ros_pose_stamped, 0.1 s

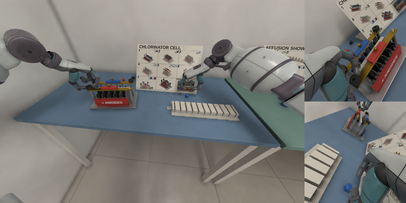R 834 15 56, 1 0 -100, -20 98 0, 19, tips 25 31 133, 25 86 135, 9 54 93. L 562 517 113, 0 -1 -100, -100 9 0, 5, tips 12 -40 134, 40 -74 135, 9 -56 87. Camera 258 31 414, 71 28 -65, 37 -93 0
right_pose: {position: {x: 0.8337, y: 0.0152, z: 0.0558}, orientation: {x: -0.102, y: 0.995, z: -0.002, w: 0.003}}
right_gripper: {position: 0.0191}
right_thumb: {thumb_x: 0.0245, thumb_y: 0.0305, thumb_z: 0.1334}
right_index: {index_x: 0.0253, index_y: 0.0858, index_z: 0.1347}
right_middle: {middle_x: 0.0087, middle_y: 0.0543, middle_z: 0.0926}
left_pose: {position: {x: 0.5622, y: 0.5168, z: 0.1133}, orientation: {x: 0.674, y: -0.739, z: 0.002, w: 0.002}}
left_gripper: {position: 0.0047}
left_thumb: {thumb_x: 0.0119, thumb_y: -0.0398, thumb_z: 0.1336}
left_index: {index_x: 0.0403, index_y: -0.0742, index_z: 0.1354}
left_middle: {middle_x: 0.0089, middle_y: -0.0556, middle_z: 0.0875}

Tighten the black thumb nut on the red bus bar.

right_pose: {position: {x: 0.8337, y: 0.0154, z: 0.0558}, orientation: {x: -0.102, y: 0.995, z: -0.002, w: 0.003}}
right_thumb: {thumb_x: 0.0246, thumb_y: 0.0307, thumb_z: 0.1333}
right_index: {index_x: 0.0250, index_y: 0.0859, index_z: 0.1347}
right_middle: {middle_x: 0.0087, middle_y: 0.0547, middle_z: 0.0922}
left_pose: {position: {x: 0.5620, y: 0.5177, z: 0.1126}, orientation: {x: 0.674, y: -0.739, z: 0.002, w: 0.002}}
left_gripper: {position: 0.0081}
left_thumb: {thumb_x: 0.0079, thumb_y: -0.0368, thumb_z: 0.1336}
left_index: {index_x: 0.0424, index_y: -0.0772, index_z: 0.1354}
left_middle: {middle_x: 0.0089, middle_y: -0.0556, middle_z: 0.0872}
